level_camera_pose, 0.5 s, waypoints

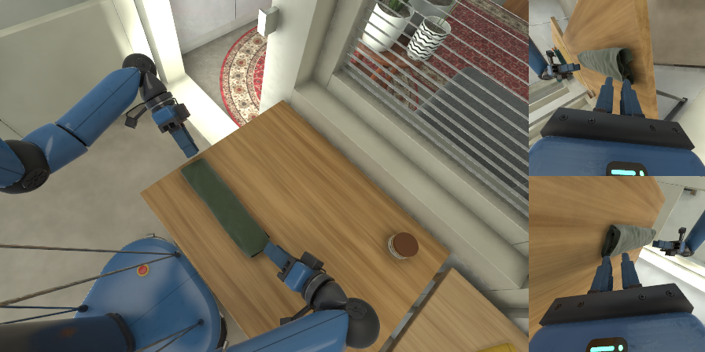R 82 622 110, -53 58 61, -68 -72 10, 20. L -134 622 366, 52 59 -61, 0 72 70, 17. Base. Camera 679, 9 90 43, 100 -9 0
R520655278447558561432428510020 L466655342552559439500572570017 B500500500

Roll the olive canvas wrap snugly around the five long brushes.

R523654279449562560417446485016 L469654344550563441527554580014
